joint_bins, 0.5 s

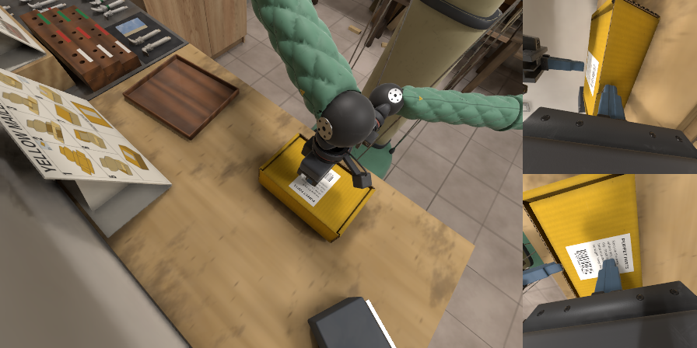R joints 71 11 -101 84 71 -74 -19, 730 147 101, 2 0 -100, 99 12 2, 0. L joints -6 25 -39 115 -48 -54 -19, 614 137 58, 93 11 -34, -34 -4 -94, 0. Torso joints 890. Base. Camera 1007 244 612, -33 -32 -89, -76 65 5

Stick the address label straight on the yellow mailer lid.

125 123 128 113 129 132 118 0 128 128 128 128 128 128 128 0 128 128 128 128
